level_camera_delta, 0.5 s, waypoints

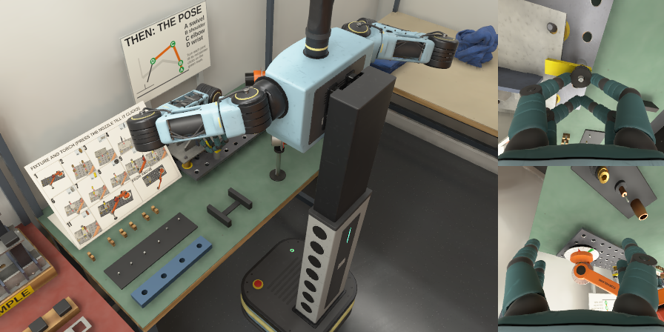R 310 946 1479, -50 87 6, -12 0 -99, 112, tips 19 -66 131, 19 66 131, -19 66 131, -19 -66 131. L -134 1031 1133, 0 100 0, 87 0 -49, 22, tips 18 19 130, 19 -19 130, -19 -5 126, -19 5 126. Base. Camera 1987, 0 70 71, 100 1 0

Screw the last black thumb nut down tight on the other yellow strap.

R500500500t500500500i500500500m500500500r500500500 L492500520501645500485t500476489i500537479m500522485r500478485 B500500500
